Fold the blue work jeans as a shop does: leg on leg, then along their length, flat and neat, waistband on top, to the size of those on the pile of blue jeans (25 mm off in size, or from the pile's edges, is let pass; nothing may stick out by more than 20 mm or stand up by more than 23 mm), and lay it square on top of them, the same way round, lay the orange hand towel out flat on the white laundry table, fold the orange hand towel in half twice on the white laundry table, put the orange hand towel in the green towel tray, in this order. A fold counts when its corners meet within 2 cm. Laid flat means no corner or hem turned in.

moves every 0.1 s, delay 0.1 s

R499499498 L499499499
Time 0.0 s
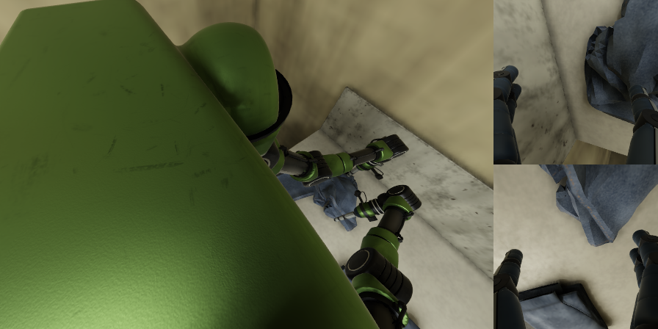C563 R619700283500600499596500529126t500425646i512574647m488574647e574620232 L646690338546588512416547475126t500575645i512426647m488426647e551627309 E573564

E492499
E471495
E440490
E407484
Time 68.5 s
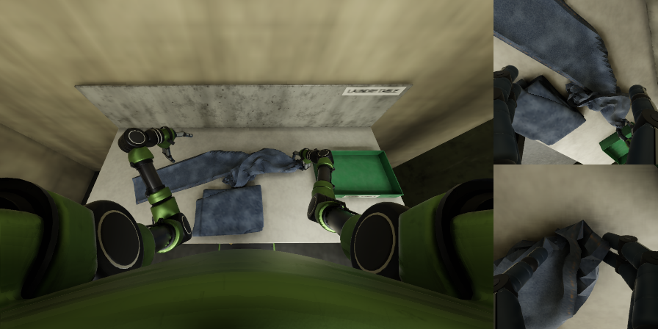C563 R580732373489599513560517422068t500456646i512541647m488541647e565645279 L417667359516596522560473576126t500575645i512426647m488426647e432650263 E500563

Rm500501500
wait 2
R502493499t500495500i500505500m500505500
R503487498t500487500i500514500m500513500
R506477497t500486500i500514500m500514500
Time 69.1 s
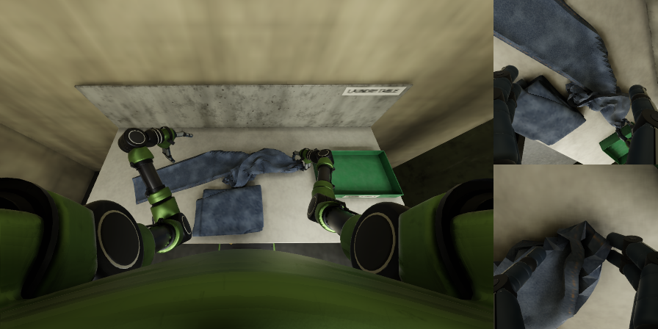C563 R580731373489599513560517422075t500454646i512545647m488545647e565645279 L417667359516596522560473576126t500575645i512426647m488426647e432650263 E500563

R509470495
R513461494
R517455493i500502500
R522452492500501500500
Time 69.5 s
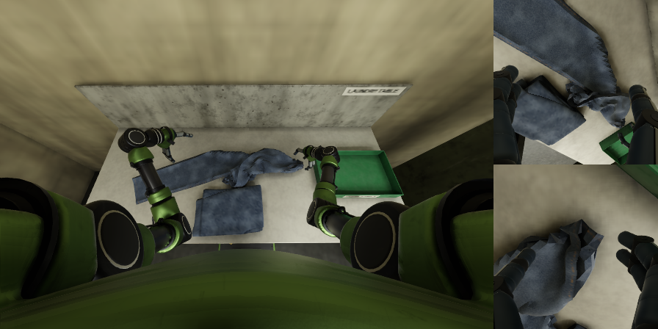C563 R583722372489598514560517422099t500442646i512557647m488557647e564646275 L417667359516596522560473576126t500575645i512426647m488426647e432650263 E500563

R526452491500502500500
R527452490500502500500
R527454489500503500500
R524458490
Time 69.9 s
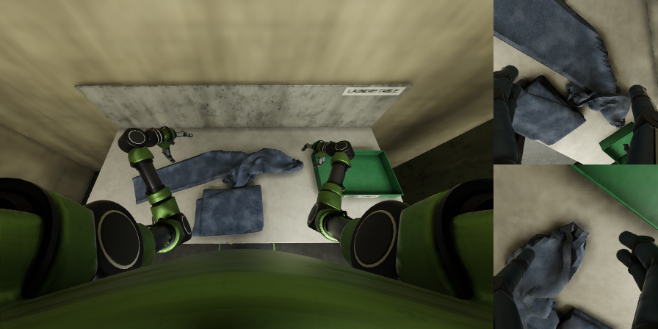C563 R591706369489598514558518421099t500441646i512558647m488557647e565647271 L417667359516596522560473576126t500575645i512426647m488426647e432650263 E500563

R520464491500502500500
R515471493
R511478494499501500500
R507486496
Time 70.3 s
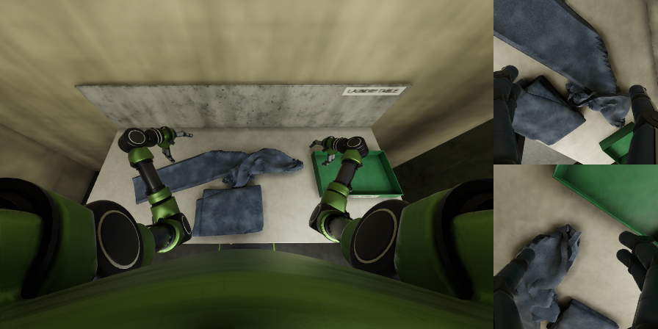C563 R598695367490598515557518420099t500441646i512558647m488557647e566647270 L417667359516596522560473576126t500575645i512426647m488426647e432650263 E500563

hold
hold
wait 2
L503504497500502501500t500492500i500509500m500509500
L507510495499504501500t500488500i500512500m500512500
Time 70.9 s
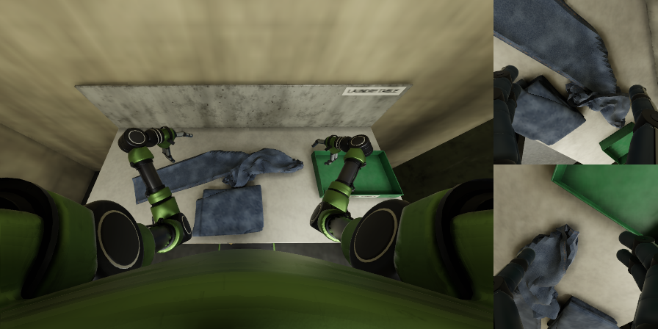C563 R599692366490599514556517419099t500441646i512558647m488557647e567647271 L417667359516596522560473576126t500575645i512426647m488426647e432650263 E500563

L514519491498507502500t500488500i500511500m500511500
L519526489497509503500t500489499i500511499m500511499
L525534486497512505500t500489500i500511500m500511500
L530541484496514506500t500489500i500511500m500511500
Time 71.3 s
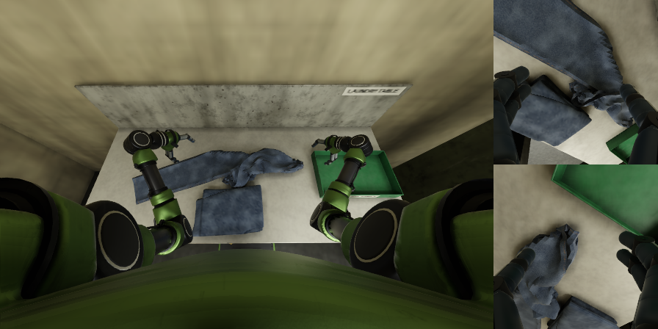C563 R599692366490599514556517419099t500441646i512558647m488557647e567647271 L420672357515597519565476572105t500562646i512440647m488440647e434651261 E500563

L533545483496515506500t500488500i500512500m500512500
L533547482496516506500t500488500i500512500m500512500
L533547481496516506500t500489500i500512500m500512500
L533547481495517506500t500488500i500512500m500512500
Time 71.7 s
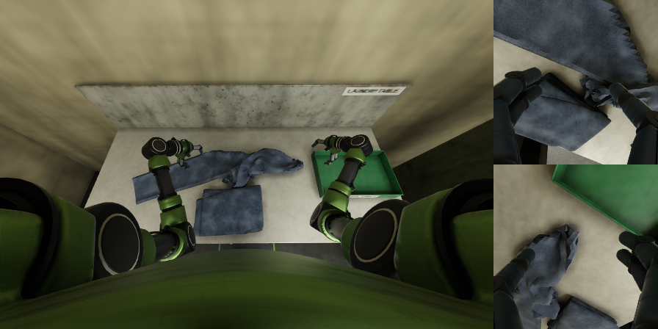C563 R599692366490599514556517419099t500441646i512558647m488557647e567647271 L430686352511599512577484562077t500548646i512454647m488454647e437651256 E500563

L533547482495517507500t500497500i500503500m500503500
L533547483495518507500t500488498i500509499m500509499
L532547483496517506500t500499500i500501500m500501500
L530546484496515505500t500490498i500508499m500508499
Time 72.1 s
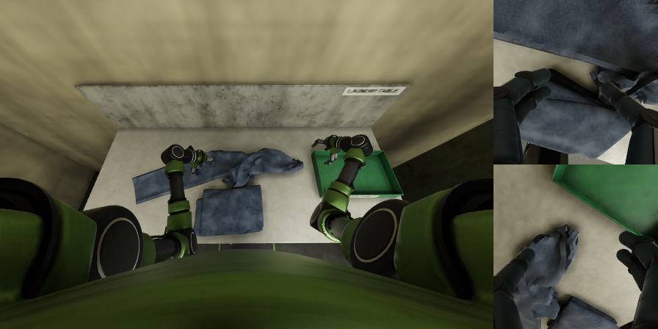C563 R599692366490599514556517419099t500441646i512558647m488557647e567647271 L440701346505600505588493546058t500538645i512463647m488463647e439652252 E500563

L525549487497510503500t500501500i500501500m500501500
L520552490t500501500
L513551494t500503501
L509545496500501500500
